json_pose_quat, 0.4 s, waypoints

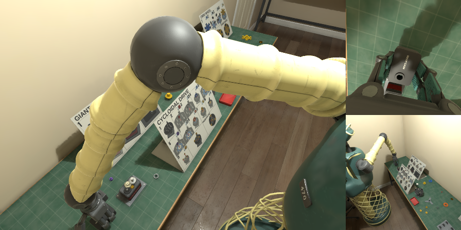R 769 54 71, -1 0 -100, 92 -39 0, 54. Base. Camera 468 231 880, 12 -66 -74, -98 -17 -1
{"arm": {"position": [0.769, 0.054, 0.071], "rotation": [0.000, -0.835, -0.551, 0.003], "gripper": 0.054}, "base": [0.000, 0.000, 0.000]}

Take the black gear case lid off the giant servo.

{"arm": {"position": [0.770, 0.054, 0.039], "rotation": [-0.001, -0.834, -0.551, 0.000], "gripper": 0.043}}
